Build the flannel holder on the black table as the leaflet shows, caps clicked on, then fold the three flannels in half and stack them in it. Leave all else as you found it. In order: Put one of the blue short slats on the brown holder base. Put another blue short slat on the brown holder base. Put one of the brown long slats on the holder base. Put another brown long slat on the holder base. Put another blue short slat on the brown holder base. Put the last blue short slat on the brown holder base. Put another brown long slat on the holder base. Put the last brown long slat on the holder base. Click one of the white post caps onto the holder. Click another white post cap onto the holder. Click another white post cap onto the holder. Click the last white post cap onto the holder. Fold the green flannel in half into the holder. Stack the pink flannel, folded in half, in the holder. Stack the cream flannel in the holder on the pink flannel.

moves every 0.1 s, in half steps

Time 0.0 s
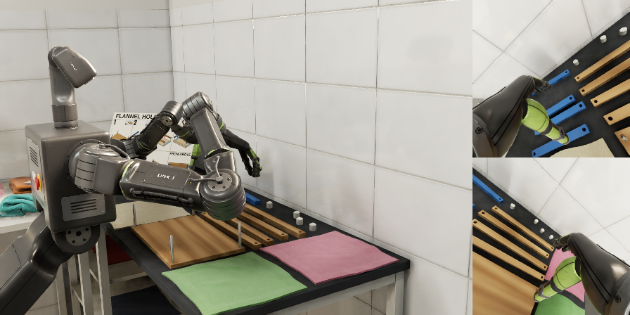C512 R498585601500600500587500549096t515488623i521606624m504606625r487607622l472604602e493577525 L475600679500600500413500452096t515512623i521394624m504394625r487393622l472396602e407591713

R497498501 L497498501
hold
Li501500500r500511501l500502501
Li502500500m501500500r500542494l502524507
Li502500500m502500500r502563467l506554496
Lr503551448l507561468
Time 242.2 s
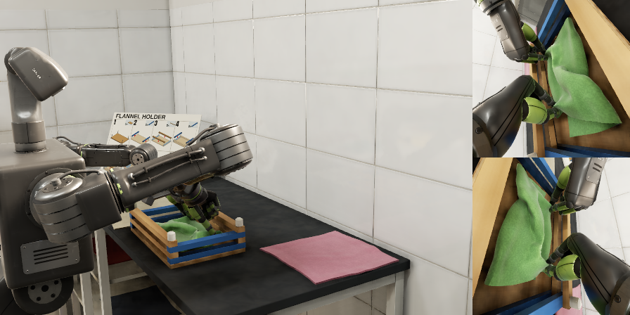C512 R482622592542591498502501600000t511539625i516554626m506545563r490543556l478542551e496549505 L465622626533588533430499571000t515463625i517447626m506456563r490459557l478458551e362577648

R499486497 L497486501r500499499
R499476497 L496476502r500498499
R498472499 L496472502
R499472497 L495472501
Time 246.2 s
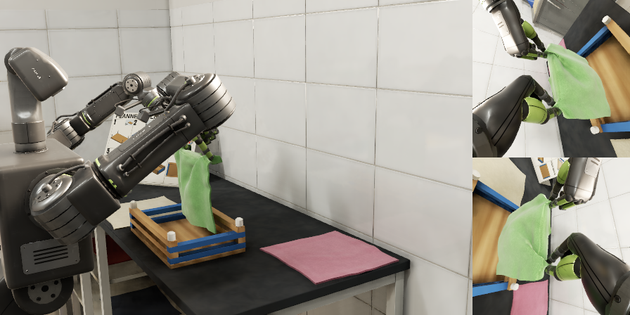C512 R482569593542591499501501600000t511539625i516554626m506545563r490543556l478542551e488524497 L463569629533589533430500572000t515462625i517447626m506455563r490457556l478458551e371563649

hold
hold
hold
hold
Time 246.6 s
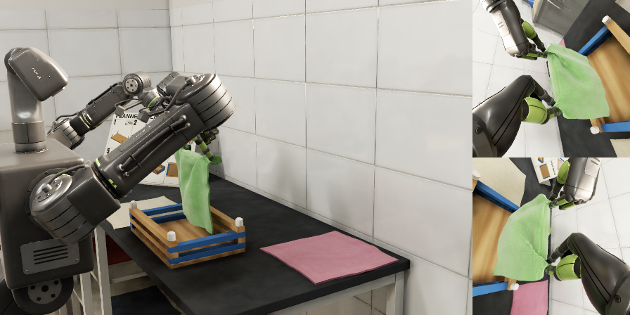C512 R482569593542591499501501600000t511539625i516554626m506545563r490543556l478542551e488524497 L463569629533589533430500572000t515462625i517447626m506455563r490457556l478458551e371563649

hold
hold
hold
hold
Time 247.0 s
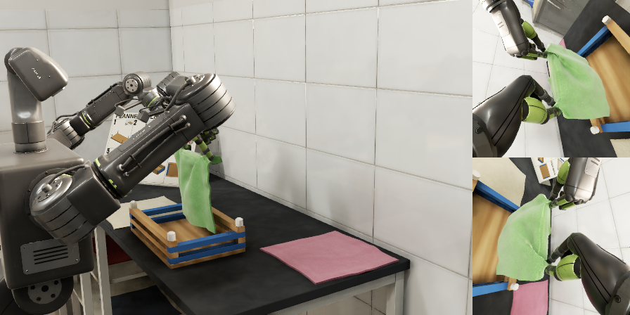C512 R482569593542591499501501600000t511539625i516554626m506545563r490543556l478542551e488524497 L463569629533589533430500572000t515462625i517447626m506455563r490457556l478458551e371563649

hold
hold
hold
hold
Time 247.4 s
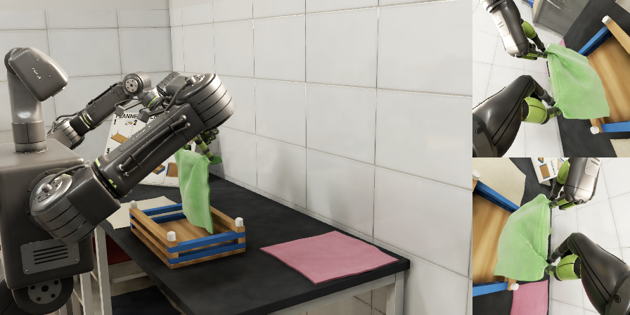C512 R482569593542591499501501600000t511539625i516554626m506545563r490543556l478542551e488524497 L463569629533589533430500572000t515462625i517447626m506455563r490457556l478458551e371563649

hold
hold
hold
hold
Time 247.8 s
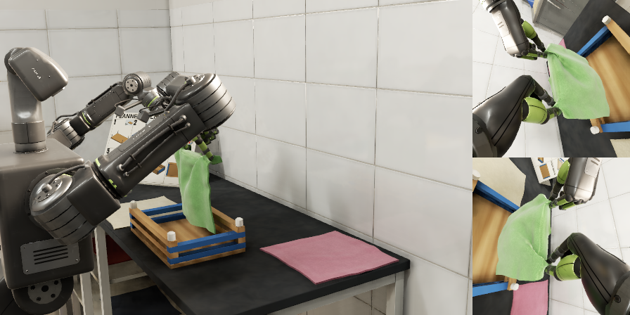C512 R482569593542591499501501600000t511539625i516554626m506545563r490543556l478542551e488524497 L463569629533589533430500572000t515462625i517447626m506455563r490457556l478458551e371563649

hold
hold
hold
hold
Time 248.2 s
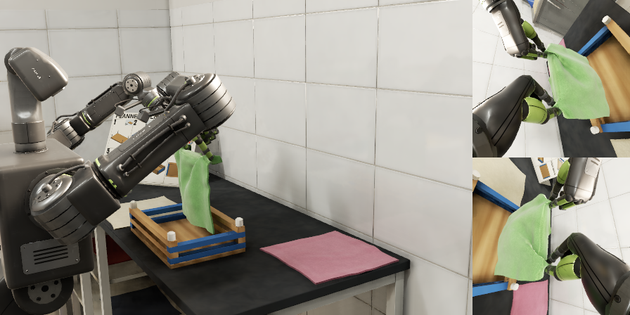C512 R482569593542591499501501600000t511539625i516554626m506545563r490543556l478542551e488524497 L463569629533589533430500572000t515462625i517447626m506455563r490457556l478458551e371563649

hold
hold
R511502497 L504500505
R518502501 L511502509
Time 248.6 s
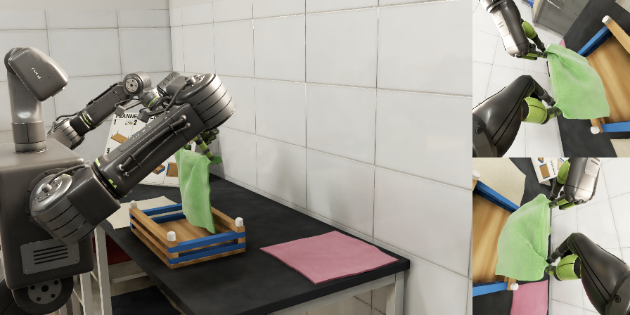C512 R483569593542591499501501600000t511539625i516554626m506545563r490543556l478542551e488524497 L464569629533588533430500572000t515462625i517447626m506455563r490457556l478458551e371563649

R521504503 L513504510502500501500
R521504503 L513504510
R520502502 L514502508
R520502502 L514502508
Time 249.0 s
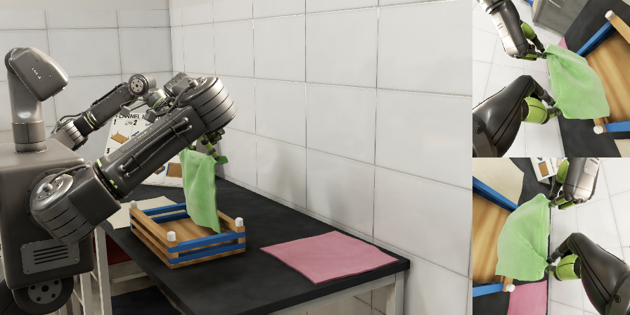C512 R486570595542591499501501600000t511539625i516554626m506545563r490543556l478542551e489526498 L467570631533589533430500572000t515462625i517447626m506455563r490457556l478458551e374563649

R520506502 L511504509
R517510503 L511508509
R515510502 L511508509
R514508499 L509508508
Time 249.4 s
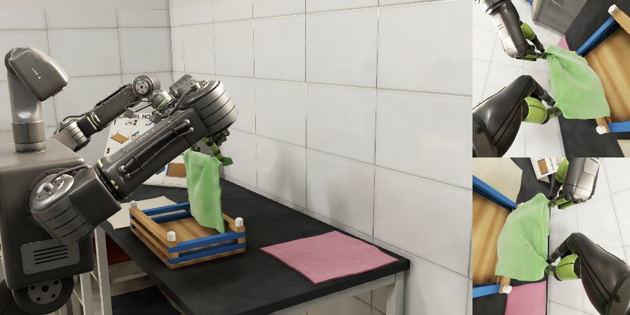C512 R489571597542591499501501600000t511539625i516554626m506545563r490543556l478542551e489527499 L470571633533589533430500572000t515462625i517447626m506455563r490457556l478458551e376564649

R514508499 L509508508
R514510499 L509510508
R510512499 L504512505
R505514496 L500514504
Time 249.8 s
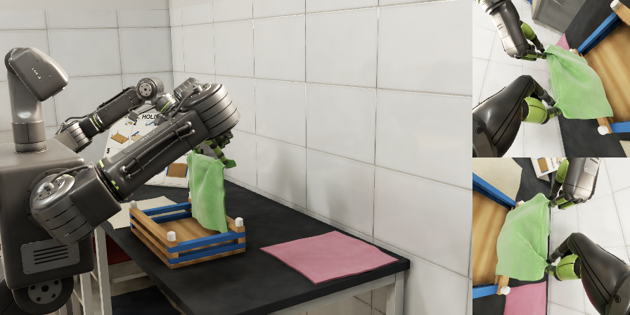C512 R491573598542591499501501600000t511539625i516554626m506545563r490543556l478542551e490529500 L472574634533589533430500572000t515462625i517447626m506455563r490457556l478458551e377564649

R501514494 L496514502
R501514494 L495514501
R498514492 L492514498
R493512489 L489512496
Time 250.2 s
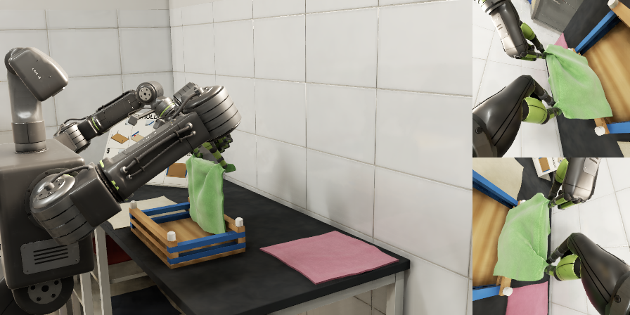C512 R491576597542591499501501600000t511539625i516554626m506545563r490543556l478542551e490530500 L471577633533588533430500572000t515462625i517447626m506455563r490457556l478458551e375566650

R491510488 L487510494
R491510488 L487508494
R490510489 L486510496
R490510489 L486510496
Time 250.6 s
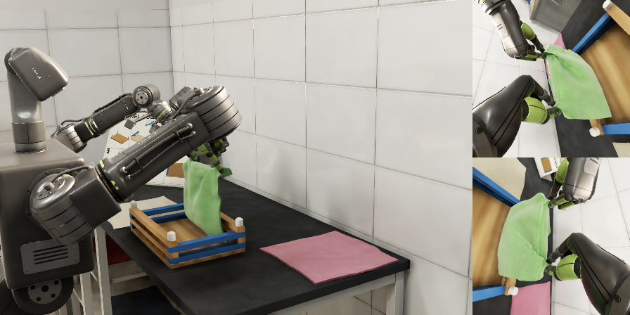C512 R488578596542591499501501600000t511539625i516554626m506545563r490543556l478542551e491530499 L469579632533588533430500572000t515462625i517447626m506455563r490457556l478458551e372567650

R488512486 L484510492
R486512485 L482512491
R484514484 L480512490
R486514485 L479512492
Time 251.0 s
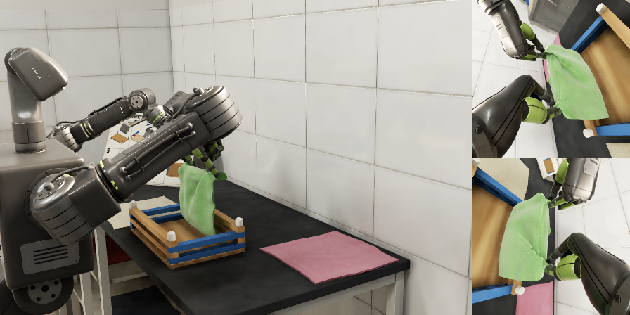C512 R485581594542591499501501600000t511539625i516554626m506545563r490543556l478542551e491530498 L465582630533588533430499572000t515462625i517447626m506455563r490457556l478458551e369567650

R485514486 L481512493
R485514486e496494500 L481514493
R484518484 L479520492e472500500
R479524480 L476524490e467498497
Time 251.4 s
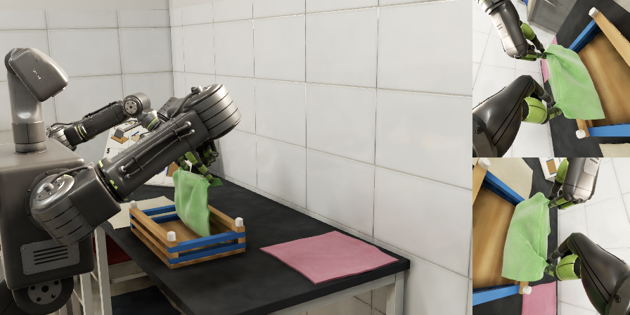C512 R481585592542591499501501600000t511539625i516554626m506545563r490543556l478542551e490529498 L461585628533588533430500572000t515462625i517447626m506455563r490457556l478458551e364568649

R479526480 L474524489
R481528481 L474526489
R480528483 L474526489
R478528482 L474526489
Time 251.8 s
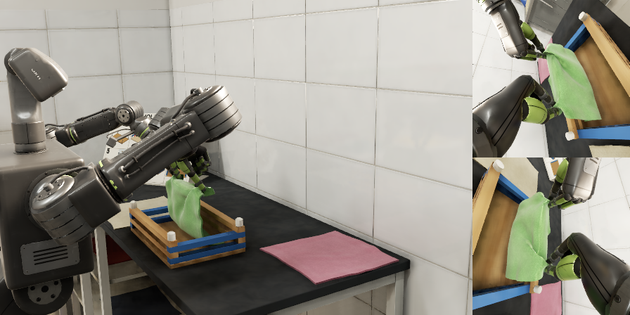C512 R476590589542591499501501600000t511539625i516554626m506545563r490543556l478542551e491530498 L456591625533588533430500572000t515462625i517447626m506455563r490457556l478458551e357569648

R478526482 L474526489
R478526482 L474526489
R478528482 L474526489
R476528481 L475526487
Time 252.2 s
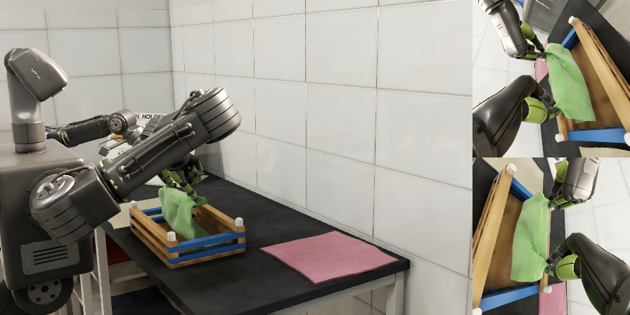C512 R471596586542591499501500600000t511539625i516554626m506545563r490543556l478542551e491531500 L451596622533588533430500572000t515462625i517447626m506455563r490457556l478458551e351569647

R476528481 L477526488
R478528482 L476526490
R478528482 L474528489
R481526481 L474524489
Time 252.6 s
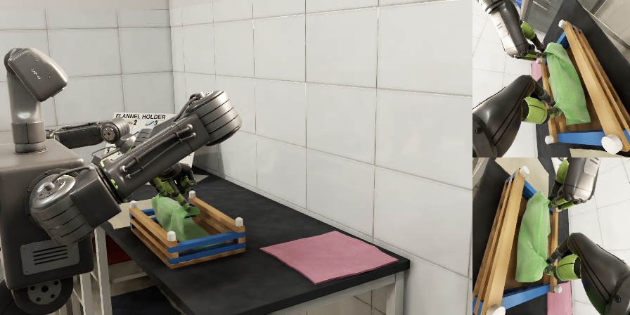C512 R466602583542591499501501600000t511539625i516554626m506545563r490543556l478542551e491532502 L446602620533588533430500572000t515462625i517447626m506455563r490457556l478458551e345569645

R488516486 L484514492
hold
hold
hold
hold
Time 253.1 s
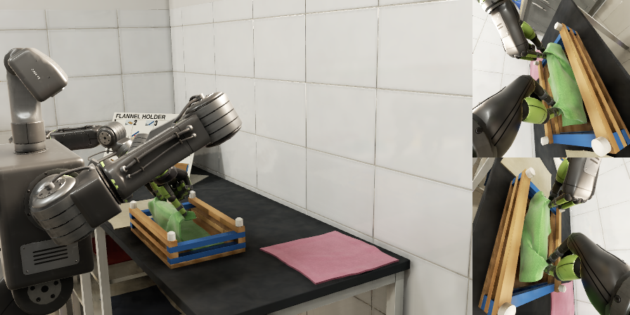C512 R464604582542591499502501600000t511539625i516554626m506545563r490543556l478542551e491533503 L444604618533588533430500572000t515462625i517447626m506455563r490457556l478458551e343569644

R512508500 L509506508
R520514505 L518512513
R525516508 L523516516
R528514508 L526516515
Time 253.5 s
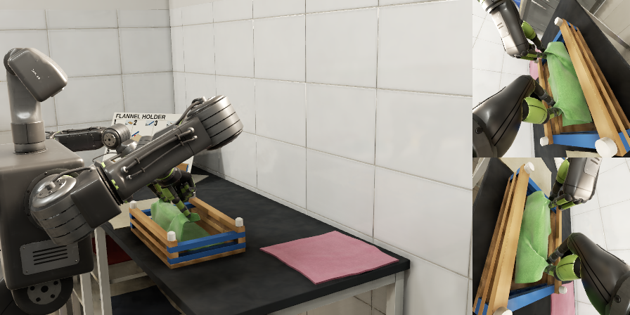C512 R467606584542591499501501600000t511539625i516554626m506545563r490543556l478542551e492535503 L448606620533589533430500572000t515462625i517447626m506455563r490457556l478458551e346570645

R526514507 L524514514
R525516506 L521514515
R525518506 L521518515
R525522506 L520522514
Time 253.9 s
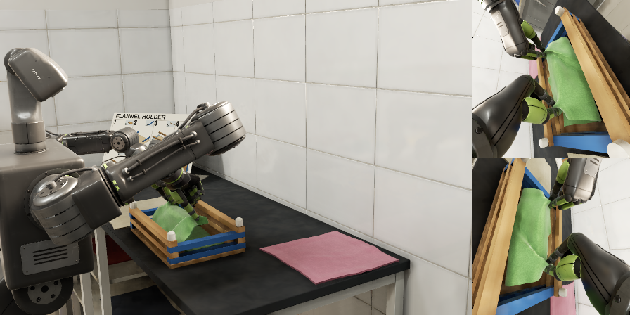C512 R472609587542591499501501600000t511539625i516554626m506545563r490543556l478542551e493538503 L453610623533589533430500572000t515462625i517447626m506455563r490457556l478458551e351572647

R524526507 L518524513
R522526506 L520524514
R523526505 L518524513
R521524503 L516524512
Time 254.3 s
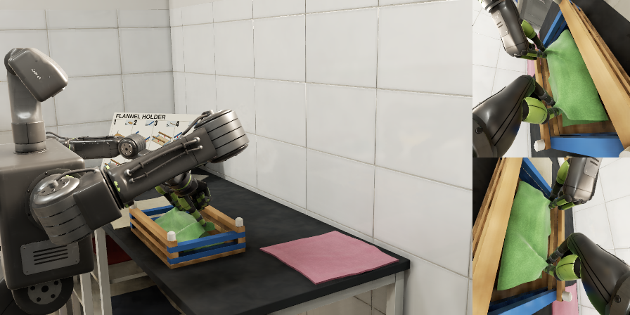C512 R476614589542591499501501600000t511539625i516554626m506545563r490543556l478542551e494542504 L457615626533589533430500572000t515462625i517447626m506455563r490457556l478458551e354574647

R516522500 L513522510
R510522499 L509520508
R508520498 L505518508
R508518498 L503516507
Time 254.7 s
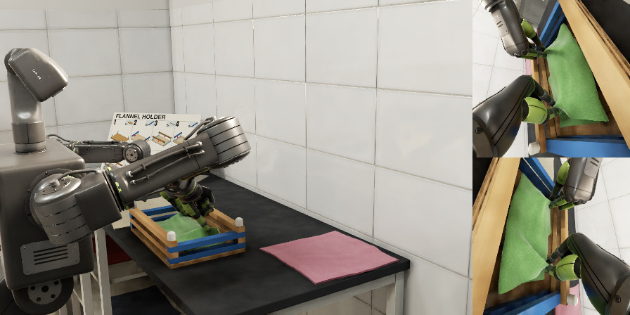C512 R479619590542591499501501600000t511539625i516554626m506545563r490543556l478542551e495545505 L460619627533589533430500572000t515462625i517447626m506455563r490457556l478458551e356576648

R508518498 L504516505
R508518498 L506518506
R508520498 L506518506
R507518497 L505516508
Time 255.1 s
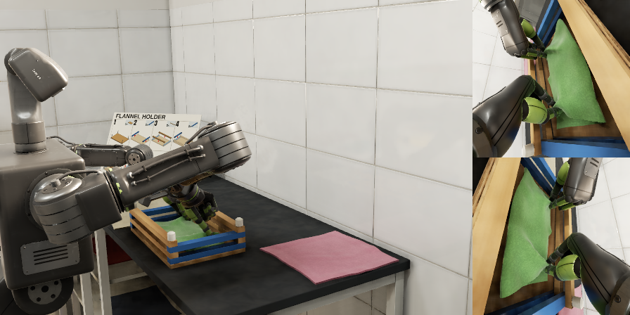C512 R480623591542591499501501600000t511539625i516554626m506545563r490543556l478542551e495548506 L461623628533589533430500572000t515462625i517447626m506455563r490457556l478458551e358577648

R505512496 L501510505
hold
hold
L498502503
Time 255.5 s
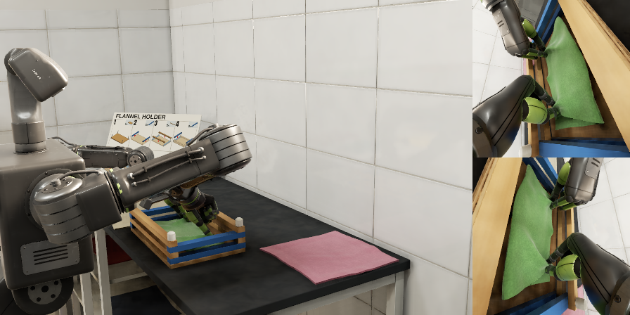C512 R480624591542591499501501600000t511539625i516554626m506545563r490543556l478542551e496549506 L462624628533588533430500572000t515462625i517447626m506455563r490457556l478458551e358577648

hold
R507504497 L501504503
R508506498 L502506504
L501504505
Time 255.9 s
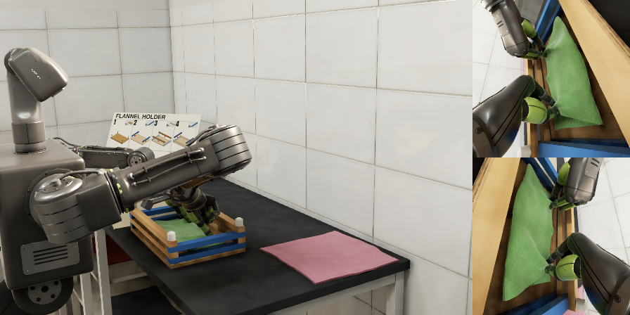C512 R481625592542591499501501600000t511539625i516554626m506545563r490543556l478542551e496549506 L463625629533588533430500572000t515462625i517447626m506455563r490457556l478458551e359578648

R503504495 L500502504
hold
hold
R504502489 L496502507t503474489
R507502485t505517493i503484493m500499503r499499502l500499501 L494502510t502483493i503516493m500500502r500501502l500501501
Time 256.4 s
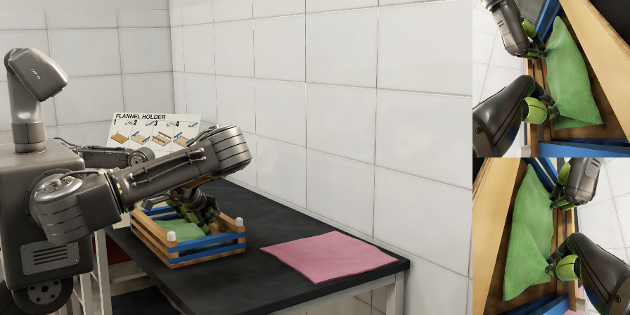C512 R481625592542591499501500600000t511539625i516554626m506545563r490543556l478542551e496550506 L463625629533588533430500572000t515462625i517447626m506455563r490457556l478458551e359578648

Rt504497499i500503499m500499506r500497506l500499503 L494500510t501502498i500495500m500500506r500501504l501502505
R506502490t504483500i499515499m500499509r500498507l501497506 Lt500516500i497482500m500503509r500504507
R504494493t503481500i499516499m500500507l501498507 L495496504t499521501i496485498m500501509r500502507l500501504
R500482496t501483499i499515498m500500505r500500502 L497486498t499516500i497486497r500501505
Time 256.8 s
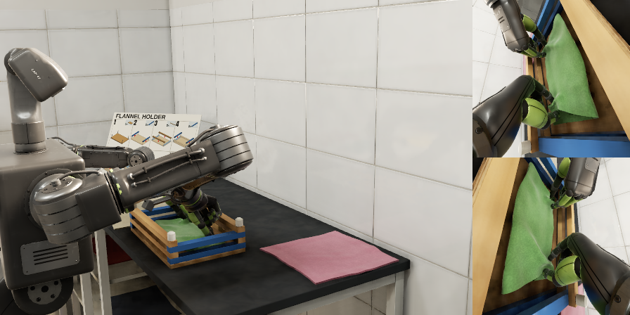C512 R482624590542591498502501600013t515527625i515567626m506544571r490541562l479539557e496549505 L462625631533588533430499571013t515473625i516432626m506457572r490460563l479460556e358577648

R496466495t500493499i499511498r500500502 L496468495t499506500i498491497r500499503l500500502
R496450495t500499500i500502500m500500502r500500502 L494450494t500501500i499498500r500500502
R498432496i500498501r500500502 L498430492i500502501l500500502e501478503
R504424498i500496501 L501424491i501504501
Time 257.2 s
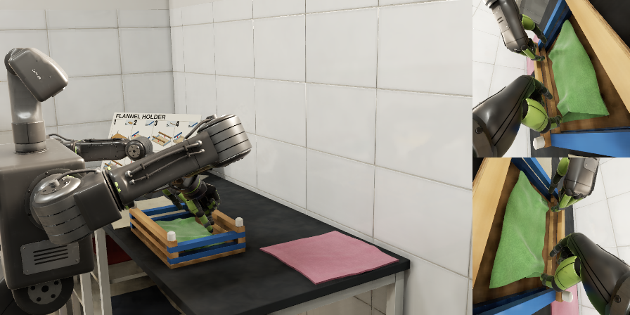C512 R482614590542591498502501600024t515521624i515575625m506544574r490541565l479539559e495542503 L461615630533588533430499571024t515479625i514425625m506457574r490460566l478460558e357574648

R504448498r500499501 L502448492
R501482498 L500482496l501501501
hold
hold
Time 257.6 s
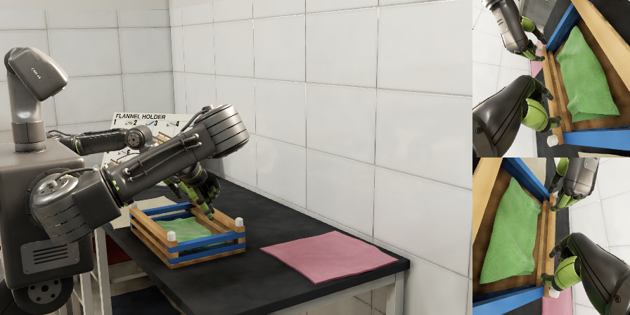C512 R482608590542591498502501600022t515521624i515573625m506544574r490540566l479539559e494539501 L461608629533588533430499572022t515479625i515427625m506457574r490460566l479461559e358573648

hold
hold
R514484485502510504500t500498500i500502500 L514484488496488500500t500502500i500498500
R530470474506520509500 L530470478489476503500
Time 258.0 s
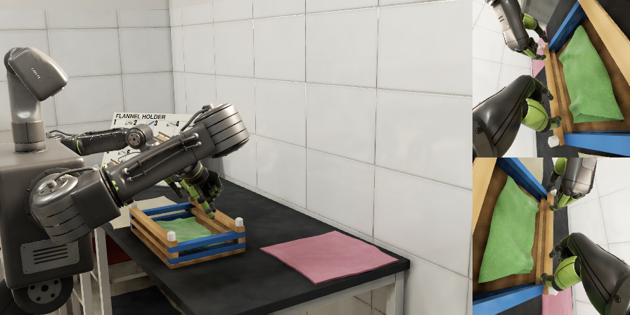C512 R484606589540591497507500600023t515520624i515574625m506544574r490540566l479539559e495538500 L463607628531589533426501567024t515480625i515426625m506457574r490460566l479461559e360573649

R540464468507524511500i500501500 L539464470486472503500i500499500
R542464465506524513500 L544466466486472503500
R546468462507524511500 L548470463486472503500
R551476458505524510500e507494450 L550476463487472502500
